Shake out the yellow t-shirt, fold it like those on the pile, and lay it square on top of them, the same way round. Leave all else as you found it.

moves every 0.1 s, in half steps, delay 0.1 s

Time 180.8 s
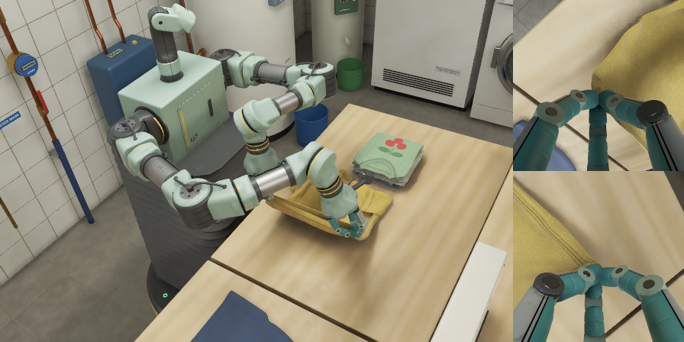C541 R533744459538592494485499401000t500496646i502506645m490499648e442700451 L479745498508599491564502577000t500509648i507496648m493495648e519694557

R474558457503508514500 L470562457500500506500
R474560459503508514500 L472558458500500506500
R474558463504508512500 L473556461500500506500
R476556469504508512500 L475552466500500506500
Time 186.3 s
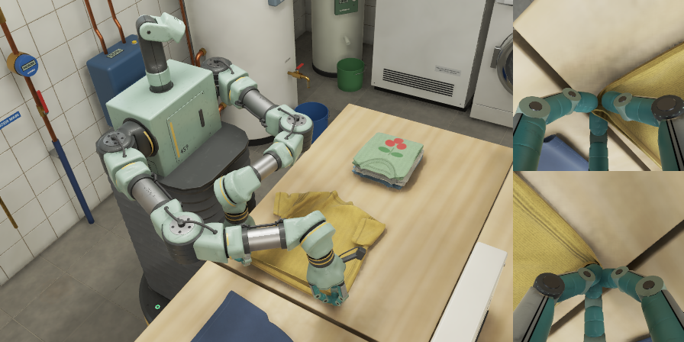C541 R517768430519598495475500403000t500497646i501507644m491499648e435711437 L460770467500600491564507577005t500512642i509495641m492496641e500716531

L495450502t500503503i504498503m496498503
L495452502i503498502m497498502
L495464502i503498502m497499502
Lt500501501m498499502
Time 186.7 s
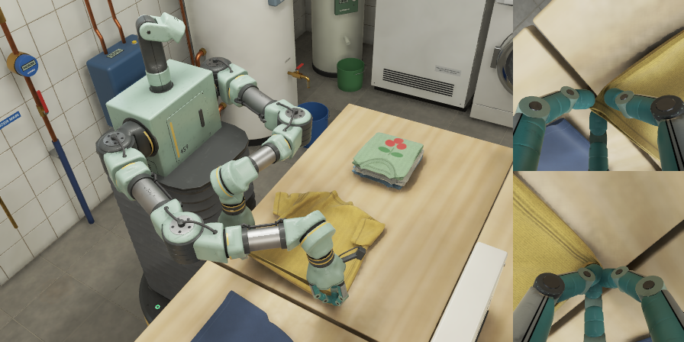C541 R517768430519598495475500403000t500497646i501507644m491499648e435711437 L460762467500600491564507577013t500516645i512493644m488493644e500709530

Li503498502
Lm499499501
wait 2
L499508502t500502501i503498501m497499501
L499520502t500511501i510494501m490495501
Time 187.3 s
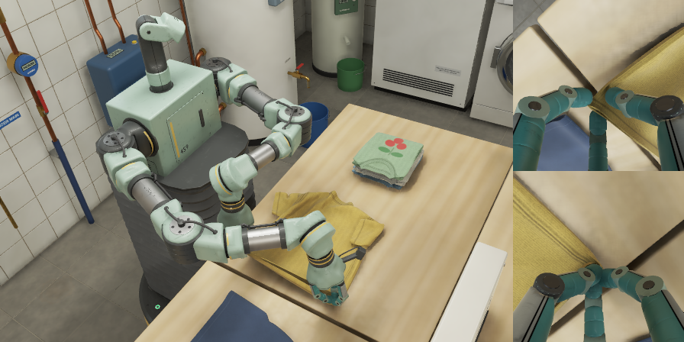C541 R517768430519598495475500403000t500497646i501507644m490499648e435711437 L459761467500600491564507577016t500516646i514492645m487492646e500708530

L499532502t500520501i518490502m482490501
L499536502t500520500i519489501m482490500
L499534502i517491500
L499528502i513493499
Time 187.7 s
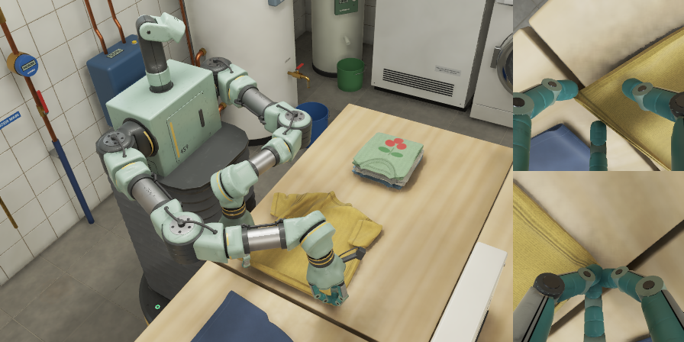C541 R517768430519598495475500403000t500497646i501507644m490499648e435711437 L460767467500600491564507577054t500537647i529483647m470482647e500712530

L499518502i510495499
Li508496500
hold
Li504498500
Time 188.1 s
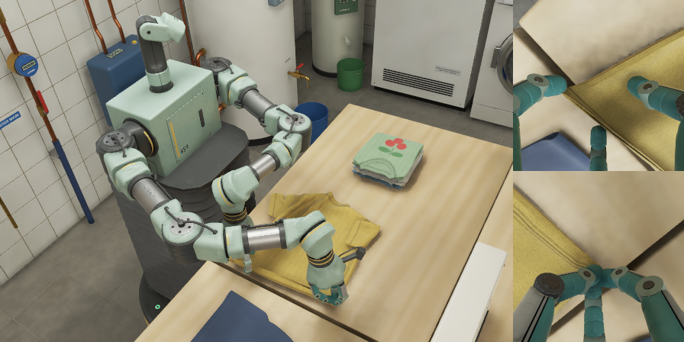C541 R517768430519598495475500403000t500497646i501507644m490499648e435711437 L460770467500600491564507577065t500540647i536479646m466480647e500715530

hold
Li503499501
Li502499501
Li502500501
Li502500501
Li502500501
hold
L498498504i502500501
Li502500500
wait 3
Lt500492500
Lt500486501
Lt500486500
Lt500489500
